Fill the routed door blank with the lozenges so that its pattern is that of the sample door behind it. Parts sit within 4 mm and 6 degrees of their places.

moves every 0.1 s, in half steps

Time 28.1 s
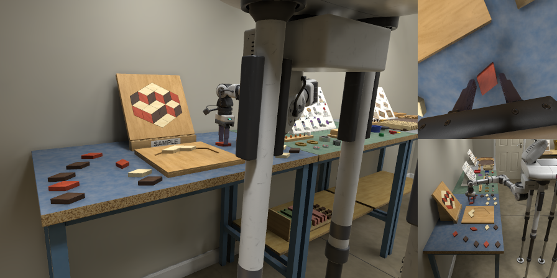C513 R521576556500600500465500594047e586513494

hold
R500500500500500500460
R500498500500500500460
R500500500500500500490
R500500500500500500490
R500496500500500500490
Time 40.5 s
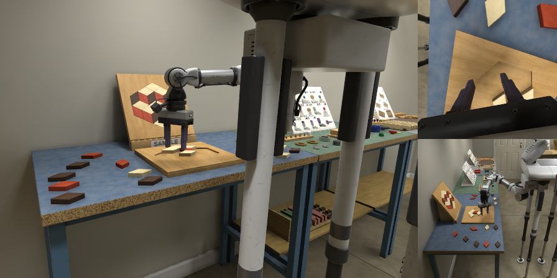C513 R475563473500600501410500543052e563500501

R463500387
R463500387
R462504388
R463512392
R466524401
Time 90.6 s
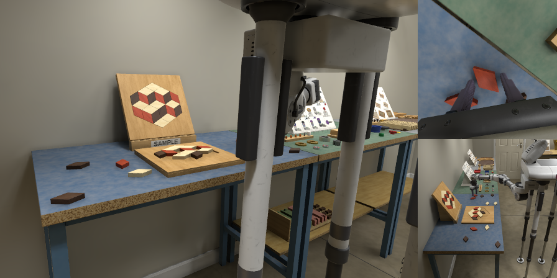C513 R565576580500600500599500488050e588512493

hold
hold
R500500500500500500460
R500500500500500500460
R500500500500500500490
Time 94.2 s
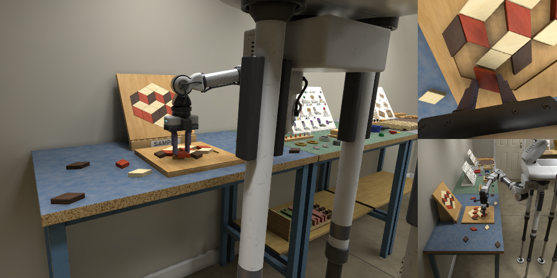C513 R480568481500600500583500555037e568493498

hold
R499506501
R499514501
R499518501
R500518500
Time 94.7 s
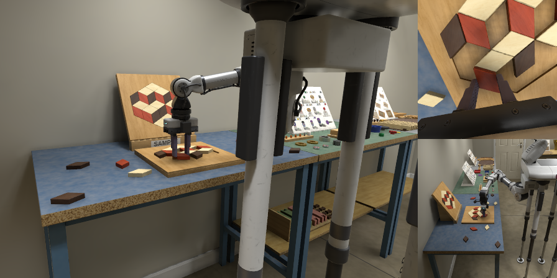C513 R480571481500600500583500555037e567494498

R500516500
R500514500
hold
R500504500
hold
hold
R500502500500500500515
R500502500500500500506
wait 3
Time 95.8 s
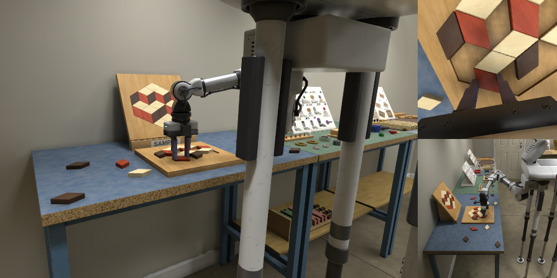C513 R480573481500600500583500555037e567496499

hold
hold
hold
R500488500
R500470500
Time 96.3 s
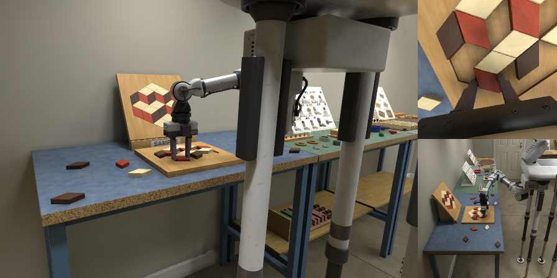C513 R480573481500600500583500555043e567496499

R485456498500498500509
R456450494500494500500
R427458489500490500500
R406474486500488500500
R396488485500488500500
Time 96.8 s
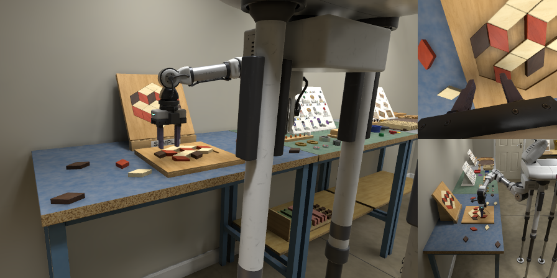C513 R467563480500600500580500560052e555491500

R393496484500488500500
R393502484500488500500
R392506483500488500500
R399514485500490500500e398526496
R410524488500490503500
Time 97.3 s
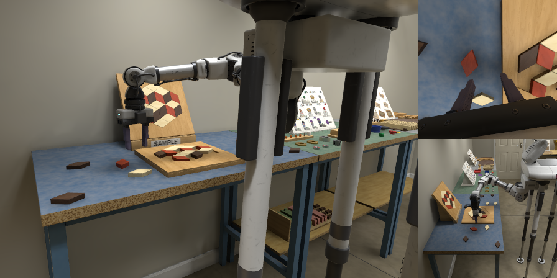C513 R441563476501600500573499568052e526494501

R432536492500492503500
R459540494501494501500
R483532496
R494516500
hold
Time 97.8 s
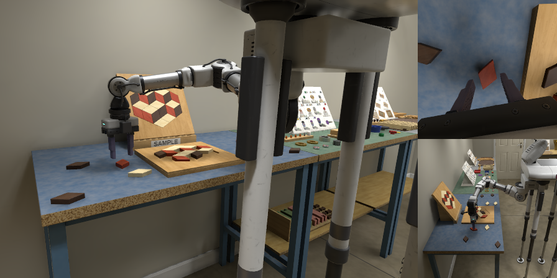C513 R431571474500600500570499571052e516499500

hold
hold
R501518501
R501532501500500500495
R501534501
R500520500
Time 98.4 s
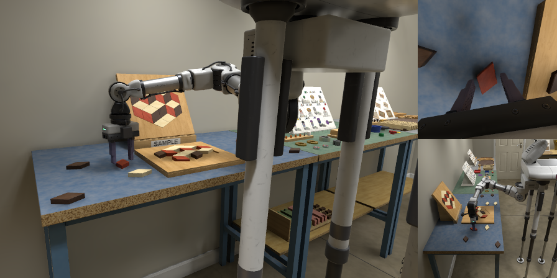C513 R431576475500600500570500571047e516502501

R500508500
hold
hold
R500500500500500500460
R500500500500500500460
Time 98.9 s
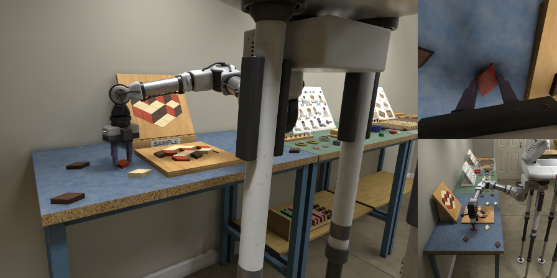C513 R431577474500600500570500571038e516502501

R500500500500500500490
R500500500500500500490
R500490500500500500490
R500472500
R506452500500492500500
R514440503500478500500
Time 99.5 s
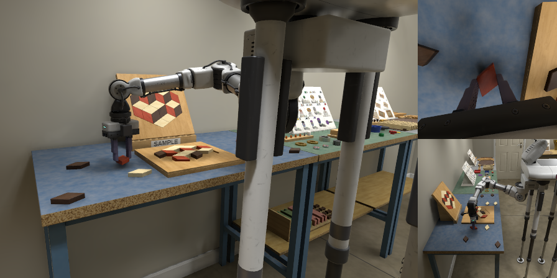C513 R431572475500600500569500572037e517500500

R530444505500468500500
R546454509500464500500
R560470510499464499500
R567480511499462499500
R569490510500462500500
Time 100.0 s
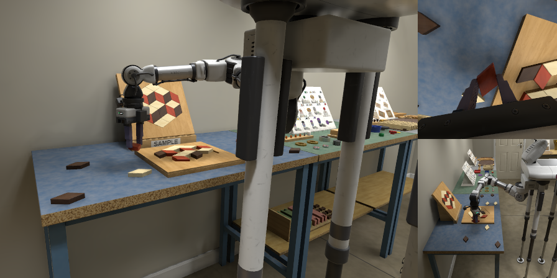C513 R443561477500600500544500590037e530496502

R570496511500464500500
R570502511500464500500
R569506513499464499500
R567512511499464499500
R566520513501464499500
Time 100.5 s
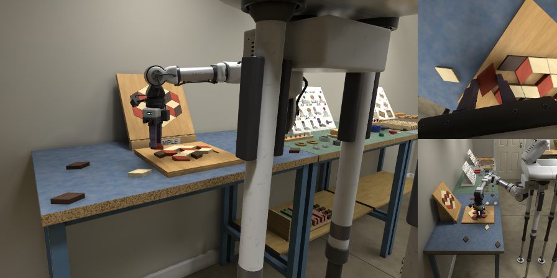C513 R460562479500600500514500599037e548498503

R555528509501466499500
R537534507500474500500
R518528502499484499500
R507516502500492500500
hold
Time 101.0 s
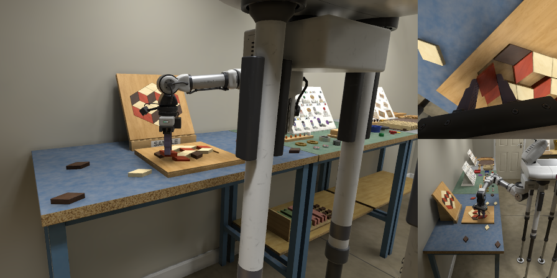C513 R469568481500600500494500600037e556502503

R500500500500500500500
hold
hold
R500506500
R499512499
R499518499
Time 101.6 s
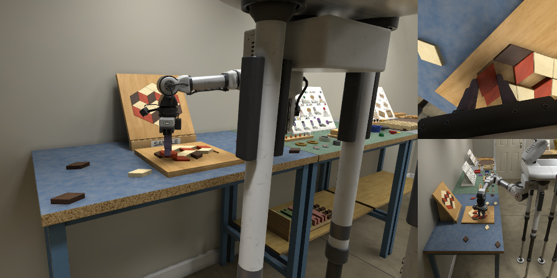C513 R469569481500600500494500600037e556503503

R499518499
R500516500
R500514500
hold
R500504500
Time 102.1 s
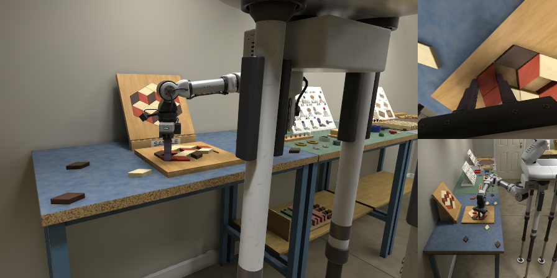C513 R469573480500600500494500600037e556504504

hold
hold
R500500500500500500515
R500500500500500500506
hold
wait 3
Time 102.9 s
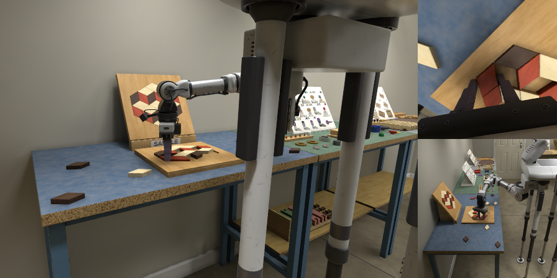C513 R469573480500600500493500600043e556504504

R500490500
R500470500
R483454496500498500509
R455450493500496500500
R424460486500494500500
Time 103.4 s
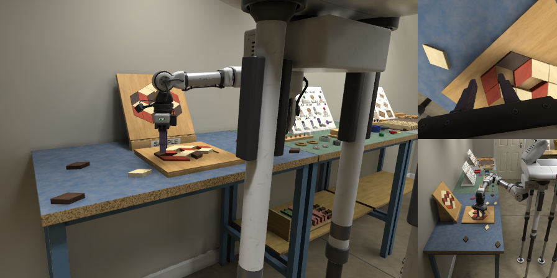C513 R463564480500600500492500600043e552501503

R404474482500494500500
R395488480500494500500
R392498480500494500500
R390500479500492500500
R390500479501492501500
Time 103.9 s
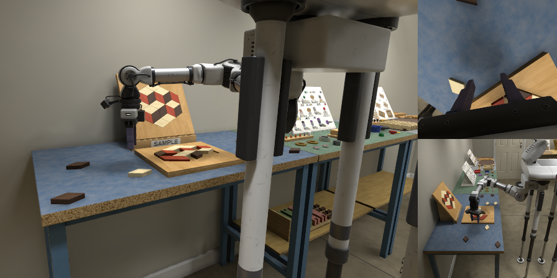C513 R437562475501600500486500599052e525500502

R390500479500494503500
R392500480500494503500
R390504481500494500500
R390506481501492501500
R396514482501492501500
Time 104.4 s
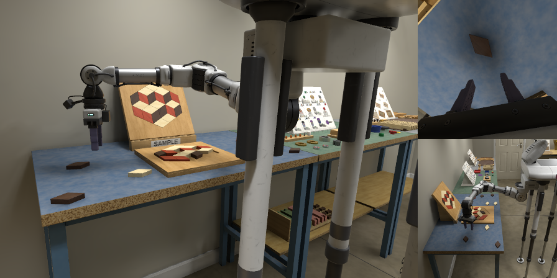C513 R409563470501600500480500598052e499502493

R409526484501494501500
R430536489501496501500
R456540494500496503500
R480534499
R494518500
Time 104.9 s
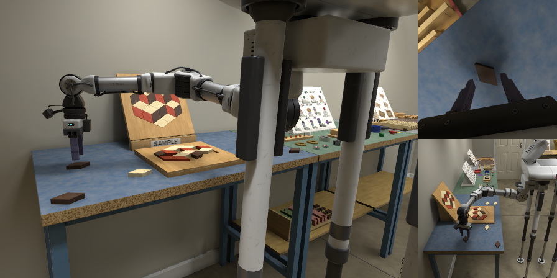C513 R396571467500600500477500597052e485508486

hold
hold
hold
R499516501500498500500
R499528501500496500495
R500530500
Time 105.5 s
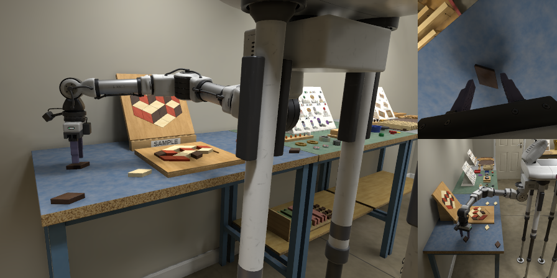C513 R396574467500600500475500597052e485510486

R501518501
R500508500
hold
hold
R500500500500500500460
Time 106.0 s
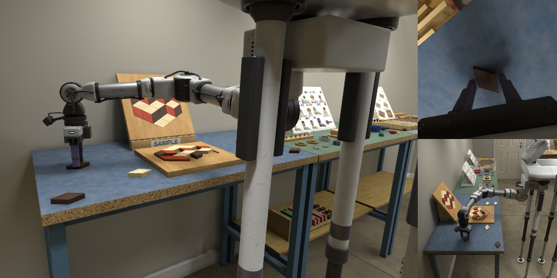C513 R396576467500600500475500597047e485511486

R500500500500500500460
R500502500500500500490
R500500500500500500490
R500498500500500500490
R501482499
